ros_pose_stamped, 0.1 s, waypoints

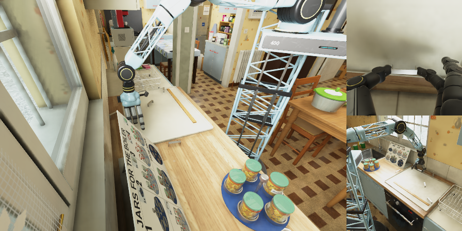R 549 -667 57, 0 0 -100, 66 75 0, 58, tips 0 -42 169, 30 101 173, 0 39 170, -30 102 173. Camera 1113 -154 589, -75 -34 -57, -43 90 2
pose: {position: {x: 0.5494, y: -0.6670, z: 0.0569}, orientation: {x: -0.354, y: -0.935, z: 0.000, w: 0.001}}
gripper: {position: 0.0578}
thumb: {thumb_x: 0.0000, thumb_y: -0.0419, thumb_z: 0.1687}
index: {index_x: 0.0303, index_y: 0.1013, index_z: 0.1732}
middle: {middle_x: 0.0000, middle_y: 0.0392, middle_z: 0.1698}
ring: {ring_x: -0.0303, ring_y: 0.1018, ring_z: 0.1729}

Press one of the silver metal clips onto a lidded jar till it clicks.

pose: {position: {x: 0.5444, y: -0.6564, z: 0.0640}, orientation: {x: -0.354, y: -0.935, z: 0.000, w: 0.001}}
gripper: {position: 0.0437}
thumb: {thumb_x: 0.0000, thumb_y: -0.0308, thumb_z: 0.1657}
index: {index_x: 0.0303, index_y: 0.0958, index_z: 0.1758}
middle: {middle_x: 0.0000, middle_y: 0.0222, middle_z: 0.1648}
ring: {ring_x: -0.0303, ring_y: 0.0952, ring_z: 0.1754}
